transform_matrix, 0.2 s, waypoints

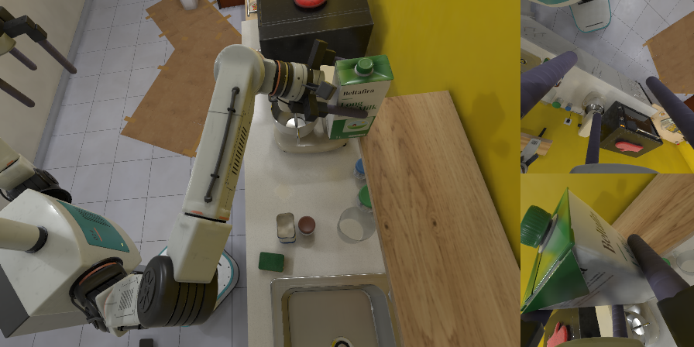R 786 -419 1544, 65 -64 -41, -70 -71 0, 85. L 370 136 1604, 0 0 -100, 0 100 0, 116. Camera 422 -564 2013, 20 35 -91, 67 -73 -13
right matrix: 0.292 -0.705 0.647 0.786 -0.294 -0.710 -0.641 -0.419 0.910 -0.003 -0.414 1.544; gripper: 0.085
left matrix: -1.000 0.002 0.001 0.370 0.002 1.000 0.000 0.136 -0.001 0.000 -1.000 1.604; gripper: 0.116

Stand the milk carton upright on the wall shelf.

right matrix: 0.284 -0.706 0.648 0.825 -0.293 -0.708 -0.643 -0.495 0.913 -0.007 -0.408 1.542; gripper: 0.079
left matrix: -1.000 0.002 0.002 0.370 0.002 1.000 0.000 0.136 -0.002 0.000 -1.000 1.604
